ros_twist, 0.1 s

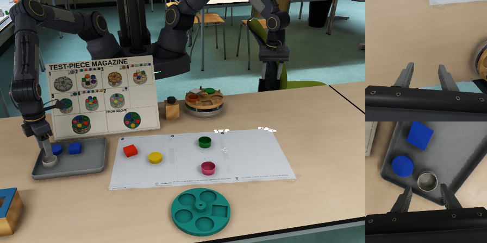R 567 -408 69, -1 1 -100, 88 47 0, 57. L 451 490 171, -1 0 -100, -35 -94 0, 49. Base. Camera 1547 -141 722, -83 19 -53, 24 97 -3

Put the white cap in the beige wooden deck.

right_twist: {linear: {x: -0.001, y: 0.004, z: -0.004}, angular: {x: 0.01, y: -0.03, z: 0.00}}
right_gripper: {position: 0.057}
left_twist: {linear: {x: 0.000, y: 0.000, z: 0.000}, angular: {x: 0.00, y: 0.00, z: 0.00}}
left_gripper: {position: 0.049}
cmd_vel: {linear: {x: 0.000, y: 0.000}, angular: {z: 0.00}}
